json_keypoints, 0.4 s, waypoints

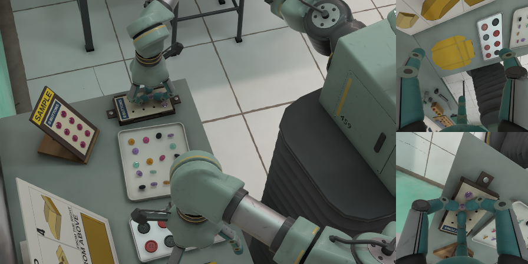R 373 -419 16, 0 0 -100, 28 96 0, 15, tips 0 -15 132, 14 7 132, -13 7 132. L 524 59 241, 0 0 -100, 0 -100 0, 142, tips 0 82 147, 71 -41 147, -71 -41 147. Base. Camera 781 456 1331, -29 -46 -84, -88 48 4
{"right": {"points": [373.4, -419.8, 136.3, 368.5, -436.1, 16.2, 378.3, -402.6, 16.4], "thumb": [0.0, -15.5, 132.4], "index": [14.0, 7.4, 132.3], "middle": [-13.3, 6.9, 132.5]}, "left": {"points": [524.2, 59.1, 360.6, 524.0, -21.7, 240.4, 524.0, 140.4, 240.8], "thumb": [0.0, 82.0, 146.6], "index": [71.1, -41.0, 146.5], "middle": [-71.1, -41.0, 146.5]}, "base": [0.0, 0.0, 0.000]}

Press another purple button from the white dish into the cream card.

{"right": {"points": [372.7, -418.8, 144.2, 367.7, -436.2, 24.1, 377.8, -400.3, 24.2], "thumb": [0.0, -16.9, 132.4], "index": [14.6, 7.9, 132.3], "middle": [-14.8, 7.9, 132.4]}, "left": {"points": [523.9, 59.1, 360.7, 523.8, -21.8, 240.6, 523.7, 140.3, 240.9]}, "base": [0.0, 0.2, 0.000]}
